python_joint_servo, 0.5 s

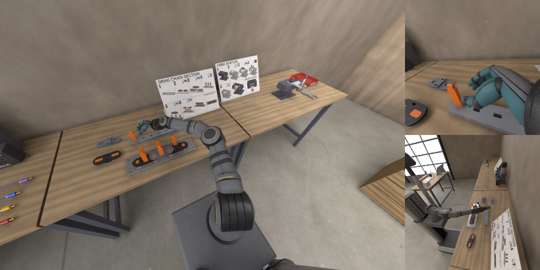R joints 23 83 66 60 -19 17 10, 687 228 81, -1 83 -56, 100 1 0, 26, tips 13 20 104, 17 59 105, 3 59 105. Torso joints 535. Base. Head -26 49. Camera 11 125 685, 59 -29 -75, -44 -90 0
arm.servo_j([0.399, 1.450, 1.155, 1.047, -0.323, 0.303, 0.169])
arm.gripper.move(0.026)
arm.move_thumb(0.013, 0.020, 0.104)
arm.move_index(0.017, 0.059, 0.105)
arm.move_middle(0.003, 0.059, 0.105)
torso.move(0.535)
base.move(0.000, 0.000, 0.000)
head.move(-0.450, 0.849)

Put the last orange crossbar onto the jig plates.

arm.servo_j([0.346, 1.463, 1.135, 1.022, -0.321, 0.272, 0.183])
arm.gripper.move(0.022)
arm.move_thumb(0.013, 0.023, 0.104)
arm.move_index(0.017, 0.058, 0.105)
arm.move_middle(0.003, 0.058, 0.105)
head.move(-0.448, 0.849)
